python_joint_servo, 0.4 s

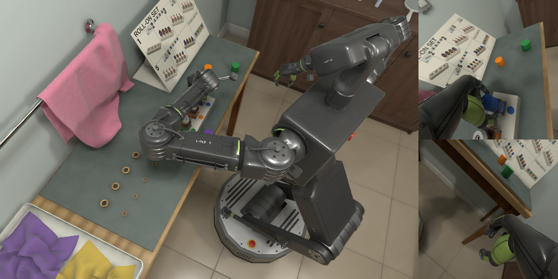R joints 31 91 -80 113 -121 8 -171, 317 -382 716, 0 0 -100, 87 49 0, 33, tips 15 23 124, 23 71 125, 6 71 125, -10 41 66, -21 39 60. L joints 88 38 -98 116 52 -60 61, 464 51 886, 0 -1 -100, -87 49 0, 31, tips 15 -14 125, 15 -78 125, 7 -43 74, -10 -40 66, -21 -39 60. Torso joints 377. Base. Camera -45 611 1836, 31 -39 -87, -71 -70 6
right.servo_j([0.541, 1.586, -1.400, 1.968, -2.111, 0.145, -2.979])
right.gripper.move(0.033)
right.move_thumb(0.015, 0.023, 0.124)
right.move_index(0.023, 0.071, 0.125)
right.move_middle(0.006, 0.071, 0.125)
right.move_ring(-0.010, 0.041, 0.066)
right.move_little(-0.021, 0.039, 0.060)
left.servo_j([1.535, 0.660, -1.714, 2.027, 0.912, -1.049, 1.059])
left.gripper.move(0.031)
left.move_thumb(0.015, -0.014, 0.125)
left.move_index(0.015, -0.078, 0.125)
left.move_middle(0.007, -0.043, 0.074)
left.move_ring(-0.010, -0.040, 0.066)
left.move_little(-0.021, -0.039, 0.060)
torso.move(0.377)
base.move(0.000, 0.000, 0.000)

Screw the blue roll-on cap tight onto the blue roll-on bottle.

right.move_index(0.024, 0.070, 0.125)
right.move_middle(0.006, 0.071, 0.126)
right.move_ring(-0.010, 0.041, 0.065)
right.move_little(-0.021, 0.039, 0.059)
left.gripper.move(0.022)
left.move_thumb(0.015, -0.019, 0.125)
left.move_index(0.016, -0.070, 0.125)
left.move_little(-0.021, -0.039, 0.059)
